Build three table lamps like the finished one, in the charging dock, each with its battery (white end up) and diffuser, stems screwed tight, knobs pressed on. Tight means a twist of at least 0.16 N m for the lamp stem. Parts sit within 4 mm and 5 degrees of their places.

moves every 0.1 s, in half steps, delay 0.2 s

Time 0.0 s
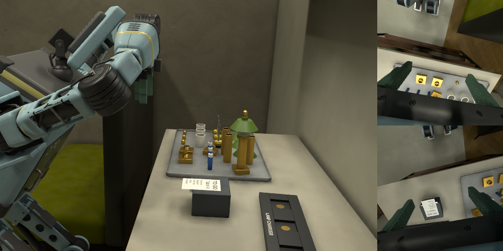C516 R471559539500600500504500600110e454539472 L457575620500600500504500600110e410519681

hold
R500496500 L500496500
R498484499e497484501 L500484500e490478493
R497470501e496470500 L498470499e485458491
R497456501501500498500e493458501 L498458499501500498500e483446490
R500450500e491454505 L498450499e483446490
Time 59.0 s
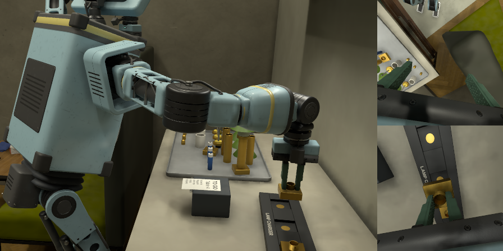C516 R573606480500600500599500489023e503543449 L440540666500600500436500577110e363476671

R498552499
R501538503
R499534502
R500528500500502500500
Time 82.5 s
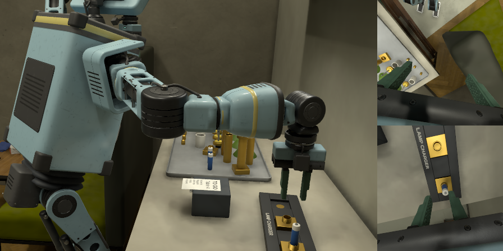C516 R566595459501600500600499498034e490543442 L440540666500600500436500577110e363475671

R458498591499468502500
R459498593502468501500e502504501
R460504592502470501500
R461504594502468501500
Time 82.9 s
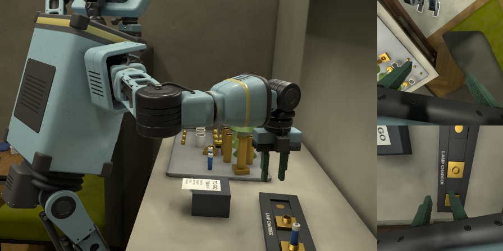C516 R557594478501600499598499521034e488544442 L440540666500600500436500577110e363476671

R458502595499468502500
R458498595499470502500e533498513
R459498593502470501500
R458496591502468501500
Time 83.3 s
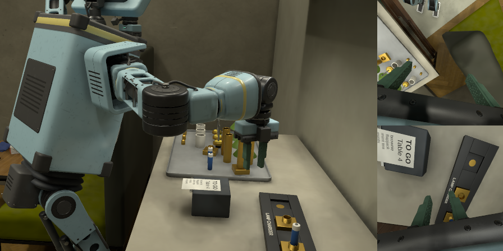C516 R548594498501600499590500543034e493543444 L440540666500600500436500577110e363476671

R458500591499468502500
R462498592502470501500
R462500595502470501500
R462500595500470500500
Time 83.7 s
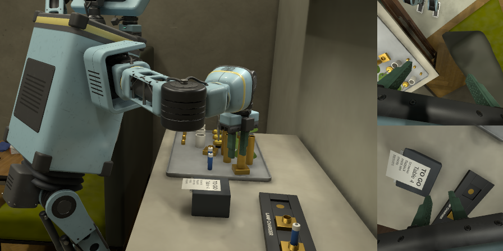C516 R539594518501600500578500563034e504540449 L440540666500600500436500577110e363476671

R467500595500468500500
R468498598502468501500
R472500599502468501500e575480581
R474502598500470500500
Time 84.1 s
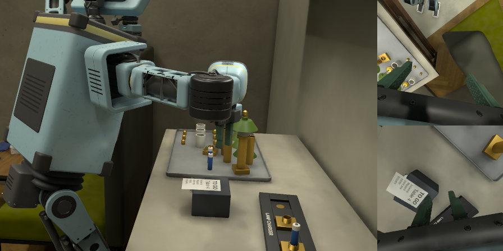C516 R531593539501600500561500579034e520538463 L440540666500600500436500577110e363476671

R477504597500470500500
R475506596501468503500e557484601
R480504596502468501500
R484506596501470498500
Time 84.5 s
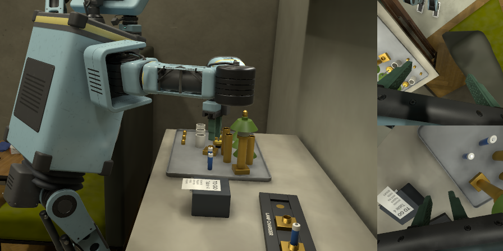C516 R526594560500600499541501591034e534534484 L440540666500600500436500577110e363475671

R489506599500470500500
R498506600502470501500
R507508598502472501500e516496598
R518514590500476500500
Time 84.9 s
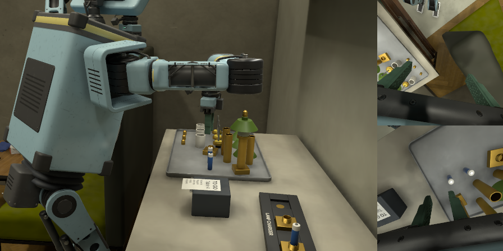C516 R523596581500600499519500598034e541532507 L440540666500600500436500577110e363475671

R521528574500482500500
R517540554503488499500
R512548532503494499500
R507546514
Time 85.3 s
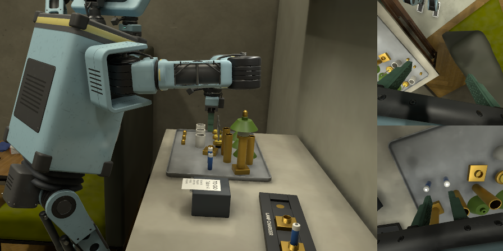C516 R527601598500600499505501600034e543534523 L440540666500600500436500577110e363476671

R503540503
R501528503
R500514500
hold
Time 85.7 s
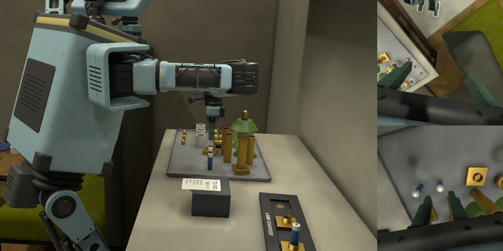C516 R528610600500600500504500600034e543539526 L440540666500600500436500577110e363476671

hold
hold
R500504500500498500503
R500508500
R500512500500500500496
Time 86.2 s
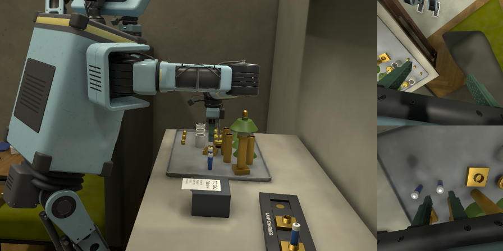C516 R528610600500600500504500600034e543539526 L440540666500600500436500577110e363476671

R500512500
R500512500
R500510500
R500512500
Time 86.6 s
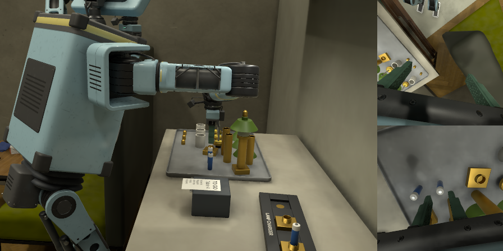C516 R528613600500600500504500600033e543540526 L440540666500600500436500577110e363476671

R500512500
R501512498500500500503
R501510498
R500510500499500502497
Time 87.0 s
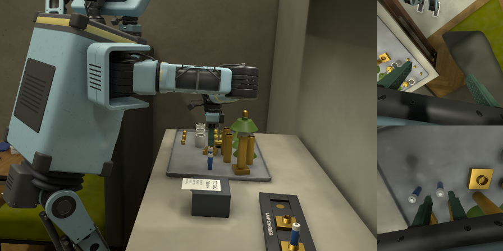C516 R527615600500600500504500600033e542542526 L440540666500600500436500577110e363476671

R500512500499500502495
R500512500500500500500
R500510500e498498504
R500510500
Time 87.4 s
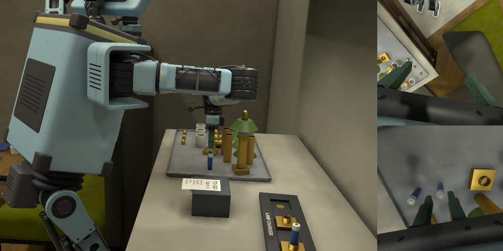C516 R528618599500600500504500600031e542543526 L440540666500600500436500577110e363476671

R500510500
R498514499
R499512502500500500503
R498512499
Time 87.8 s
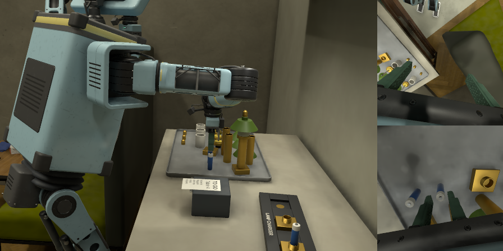C516 R528620599500600500504500600031e542543527 L440540666500600500436500577110e363476671

R498510499500500500496
R500510500
R502512501
R502512501
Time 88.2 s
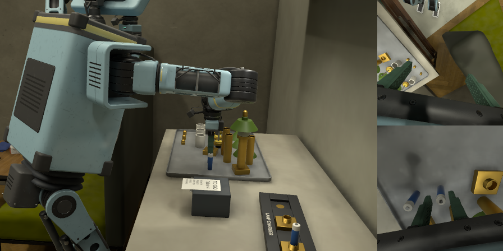C516 R527622599500600500504500600030e542545527 L440540666500600500436500577110e363476671

R500508500
hold
R498502499
hold
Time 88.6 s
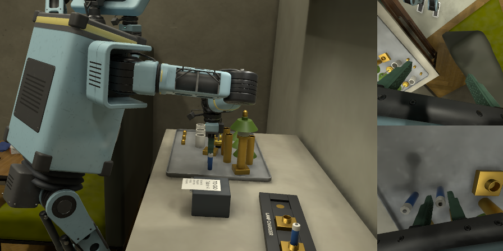C516 R527624600500600500504500600030e542545528 L440540666500600500436500577110e363476671

hold
R500500500500500500495
hold
R500500500500500500495
hold
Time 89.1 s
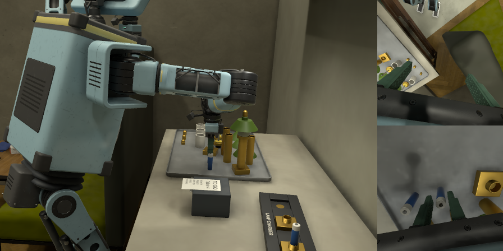C516 R527625599500600500504500600025e542546528 L440540666500600500436500577110e363476671

R500500500500500500495
hold
R500500500500500500495
hold
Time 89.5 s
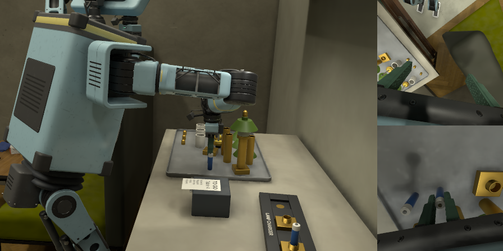C516 R527625599500600500504500600017e542546528 L440540666500600500436500577110e363476671

R500500500500500500495
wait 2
R499488502
R499474502
R502458501
R503444499
R500428500
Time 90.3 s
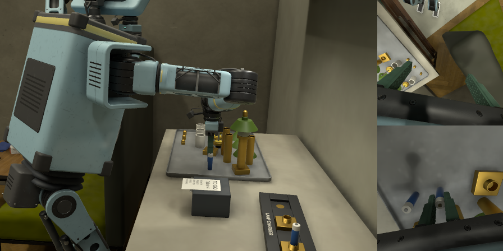C516 R527621600500600500504500600017e542543527 L440540666500600500436500577110e363476671

R498416499
R496408494e500450487
R494408484
R489428457500508500500
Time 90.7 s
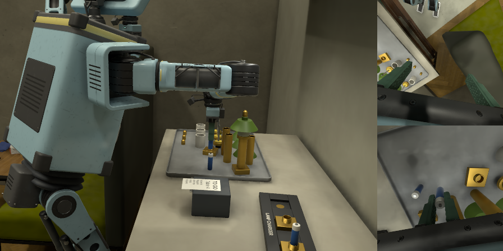C516 R527605599500600500504500600017e542535524 L440540666500600500436500577110e363475671

R485454429499516502500
R485476409499520502500
R488492402500520500500
R496498403500524500500
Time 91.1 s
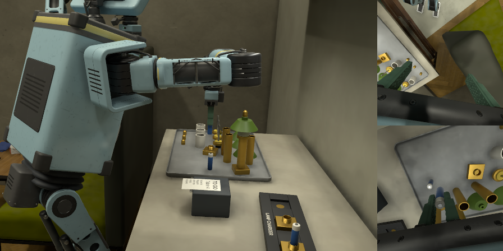C516 R525591588500600500511500599017e542530510 L440540666500600500436500577110e363475671

R506500406497530501500
R517500411497532501500
R524500416500534500500
R528500416500536500500
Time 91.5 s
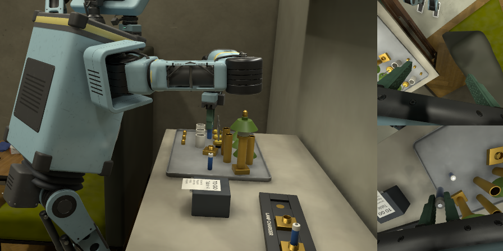C516 R525590568500600500530500595017e537532489 L440540666500600500436500577110e363475671

R531502415498536499500
R535504415498536499500
R537506416500534500500
R541506416500534500500
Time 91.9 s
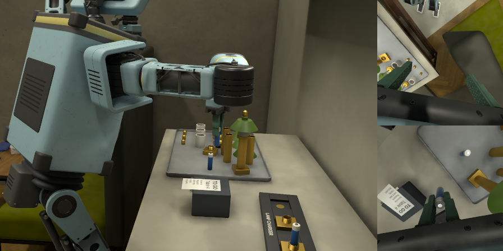C516 R531591549500600500555500584017e526535470 L440540666500600500436500577110e363475671

R544508415500536500500
R545510417498536499500
R547512423498534499500e454514461
R546514424500534500500
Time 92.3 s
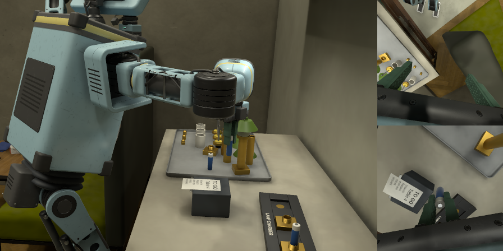C516 R540592531500600501575500567017e514538457 L440540666500600500436500577110e363475671

R545514426500534500500
R547512427498536499500e470510479 Le498496499
R549516428498536499500
R551516429500534500500
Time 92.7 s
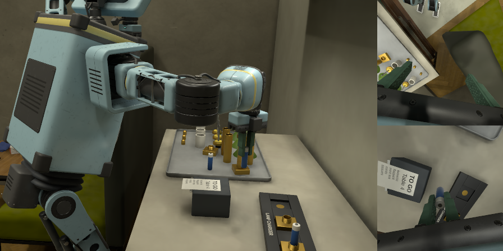C516 R550595515500600500589500545017e506540451 L440540666500600500436500577110e363476671

R549516428500534500500
R549514428499534497500
R546516429499534497500e494506495
R543516436500530500500
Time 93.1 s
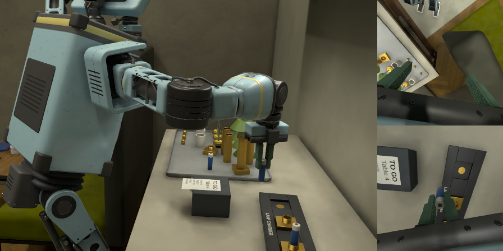C516 R561599499499600500598500520017e503541449 L440540666500600500436500577110e363476671

R540512446500526500500
R532512455498522499500
R525508465498518499500
R517506473498514499500
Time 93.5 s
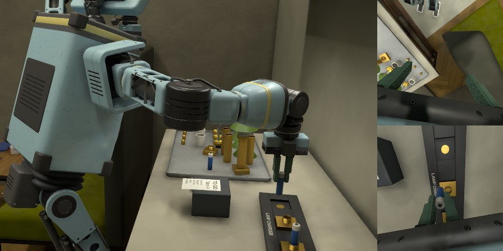C516 R570602486500600500600500499017e503541449 L440540666500600500436500577110e363476671

R511504481500508500500
R507502490500504500500
hold
hold
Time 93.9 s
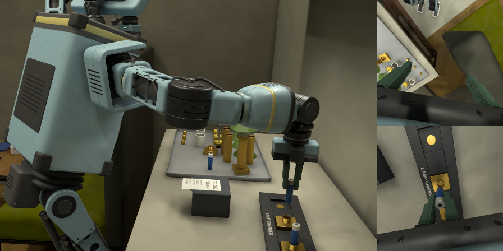C516 R574603480500600500599500490017e504541449 L440540666500600500436500577110e363476671

hold
R500504500
R500510500
R499516502
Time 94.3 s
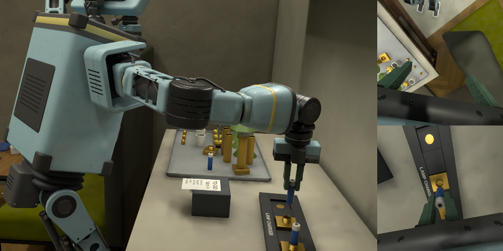C516 R574603480500600500599500489017e504541449 L440540666500600500436500577110e363476671

R499520502
R500524500501500498500
R499526497
R496522498
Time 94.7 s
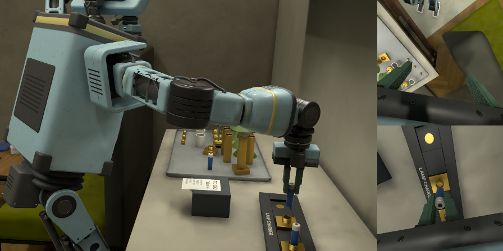C516 R574607481500600500599500489017e504541450 L440540666500600500436500577110e363476671

R497518501
R499514502
R500510500
R500506500
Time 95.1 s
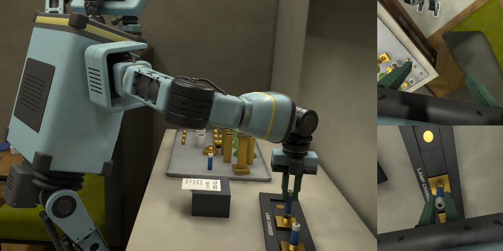C516 R573612480500600500599500489017e504541450 L440540666500600500436500577110e363476671

R500502500
hold
hold
R500498500
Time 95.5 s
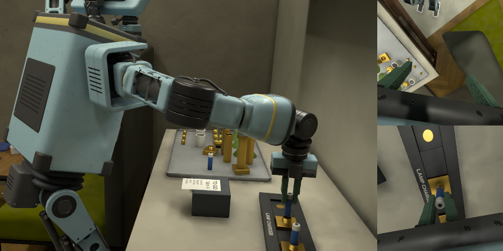C516 R573613480500600500599500489017e504541450 L440540666500600500436500577110e363476671

R498498499
Re500508500
R500502500
R500504500
R500506500
R500506500
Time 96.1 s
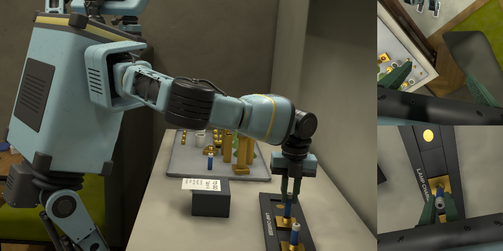C516 R573613480501600500599500489017e504541450 L440540666500600500436500577110e363476671

R500506500
R500504500
R500504500
R500506500
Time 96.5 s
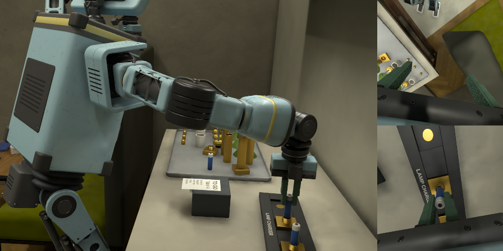C516 R573614480500600500599500489017e505541450 L440540666500600500436500577110e363476671

R500506500
R500506500
R500506500
R500506500
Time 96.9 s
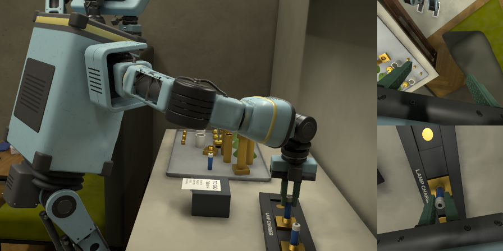C516 R573615480500600500599500489017e505541450 L440540666500600500436500577110e363476671

R500506500
R500504500
R500504500
R500506500
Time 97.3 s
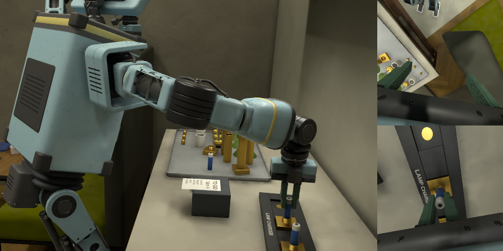C516 R573617480500600500599500489017e505541450 L440540666500600500436500577110e363476671

R501506498
R500506500
R500506500
R500500500
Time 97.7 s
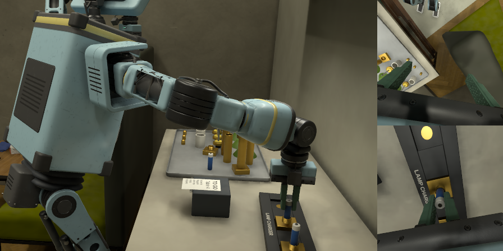C516 R573618480500600500599500489017e505541450 L440540666500600500436500577110e363476671

hold
hold
hold
hold
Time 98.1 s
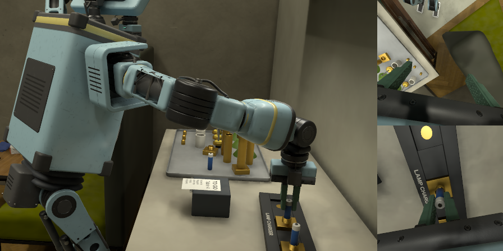C516 R573618480500600500599500489017e505541450 L440540666500600500436500577110e363476671

hold
R500500500500500500517
hold
hold
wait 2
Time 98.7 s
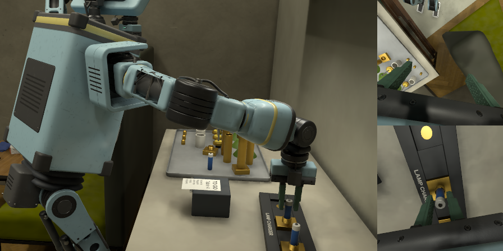C516 R573618480500600500599500489034e505541450 L440540666500600500436500577110e363476671

hold
R500488500
R497472501499502502504
R497454501
R499440502
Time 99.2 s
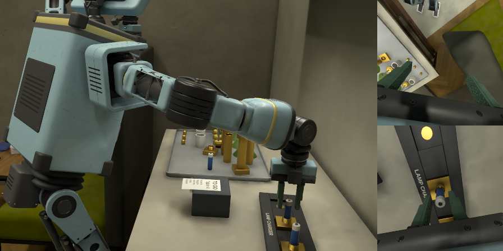C516 R573615480500600500599500489034e505541450 L440540666500600500436500577110e363476671

R496426505
R489418515502498501500
R472426536502488501500
R455442559500476500500e492506494
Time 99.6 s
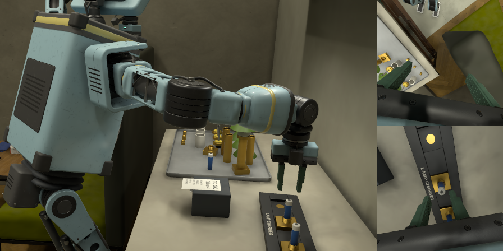C516 R572600482500600500599500489038e502540448 L440540666500600500436500577110e363476671

R441462574500468500504
R436478581499466502503
R433490582499464502500
R436490585500464500500e514502509
